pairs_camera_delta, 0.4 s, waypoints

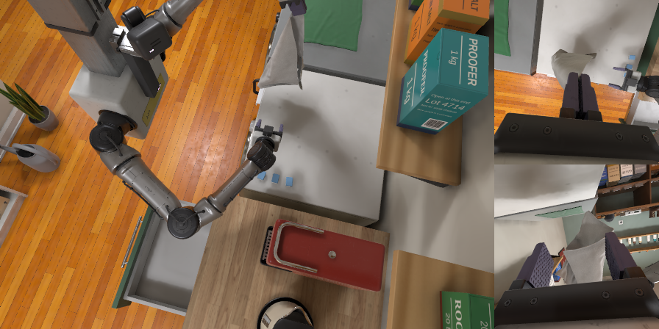R 84 -137 1159, 21 -65 73, -97 -23 8, 71. L 149 -448 903, 44 40 80, -22 91 -34, 2. Base. Camera 2036, 0 -33 -94

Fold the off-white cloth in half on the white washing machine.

R: position x=+22 y=-22 z=-16 rotation rx=+0.9 ry=+0.0 rz=+0.0 grip=+9 | L: position x=+0 y=+7 z=+18 rotation rx=+0.0 ry=+0.0 rz=+0.1 grip=-2 | base forward=+0 left=+0 turn_left=+0.0
